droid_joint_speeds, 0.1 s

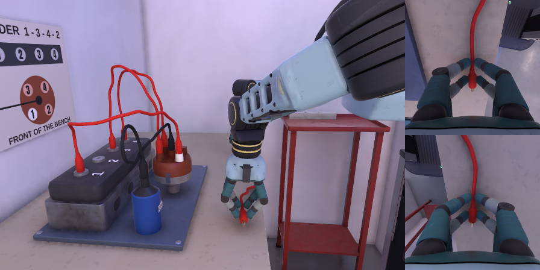R joints 43 51 -60 114 -117 89 -132, 414 -185 28, 2 7 -100, 99 12 3, 4, tips 18 -8 132, 19 11 132, -19 14 131, -19 -13 130. L joints 97 69 -122 129 -106 63 -107, 358 230 36, 4 -8 -100, -98 -17 -3, 3, tips 19 9 132, 19 -10 133, -19 -14 131, -19 13 131. Torso joints 708. Base. Camera 291 786 366, 26 -92 -28, -96 -26 -2

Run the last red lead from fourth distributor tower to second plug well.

[0.00, -0.02, 0.18, 0.01, 0.23, -0.15, 0.10, 1.00, 0.000, 0.000, 0.000, 0.000, 0.000, 0.000, 0.000, 0.000, 0.000, 0.000, 0.000, 0.000, 0.13, 0.35, 0.23, 0.06, 0.30, -0.21, -0.18, 1.00, 0.000, 0.000, 0.000, 0.000, 0.000, 0.000, 0.000, 0.000, 0.000, 0.000, 0.000, 0.000, 0.000, 0.000, 0.000, 0.00]
